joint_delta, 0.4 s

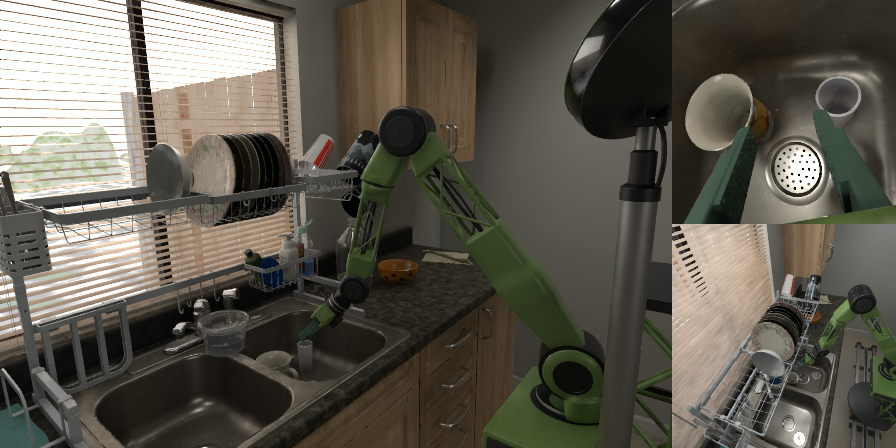R joints -14 32 133 -16 -29 18, 758 209 904, 62 30 -73, 28 -95 -15, 50. Torso joints 577. Base. Camera -156 1072 1507, 65 -73 -20, -75 -66 -3

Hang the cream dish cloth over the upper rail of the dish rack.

R536430544655555340505 B500500500
